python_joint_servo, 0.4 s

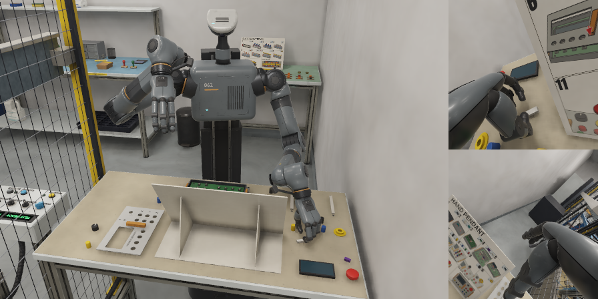R joints 60 55 -18 115 61 -110 49, 570 -206 448, 0 0 -100, 100 0 0, 96, tips 17 -13 122, 29 106 123, 6 107 125, -18 107 121. L joints 21 19 -21 87 1 -71 44, 646 234 27, 0 0 -100, -96 -29 0, 11, tips 18 -27 108, 26 -66 109, 6 -44 75, -13 -40 67. Torso joints 695. Camera 1590 -120 863, -89 7 -45, 8 100 0
right.servo_j([1.053, 0.963, -0.318, 2.010, 1.056, -1.923, 0.854])
right.gripper.move(0.096)
right.move_thumb(0.017, -0.013, 0.122)
right.move_index(0.029, 0.106, 0.123)
right.move_middle(0.006, 0.107, 0.125)
right.move_ring(-0.018, 0.107, 0.121)
left.servo_j([0.365, 0.340, -0.367, 1.514, 0.012, -1.243, 0.775])
left.gripper.move(0.011)
left.move_thumb(0.018, -0.027, 0.108)
left.move_index(0.026, -0.066, 0.109)
left.move_middle(0.006, -0.044, 0.075)
left.move_ring(-0.013, -0.040, 0.067)
torso.move(0.695)

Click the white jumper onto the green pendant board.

left.servo_j([0.351, 0.332, -0.377, 1.476, -0.004, -1.195, 0.787])
left.gripper.move(0.009)
left.move_thumb(0.018, -0.029, 0.107)
left.move_index(0.026, -0.063, 0.108)
left.move_middle(0.006, -0.044, 0.074)
left.move_ring(-0.013, -0.040, 0.066)
